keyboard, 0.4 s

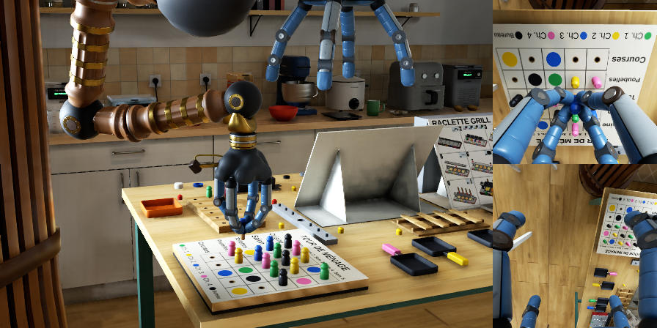R 148 74 966, 0 100 0, 32 0 95, 195, tips 0 -110 179, 109 0 179, 0 109 179, -109 0 179. L -7 435 1268, 0 100 0, -91 0 42, 12, tips 0 16 177, 15 0 178, 0 -16 177, -16 0 177. Camera 551, 0 23 97, 100 0 0

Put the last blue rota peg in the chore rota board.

L> d26 f2 s90 x12 index 0 1 0 middle 1 -1 0 ring -1 -1 0
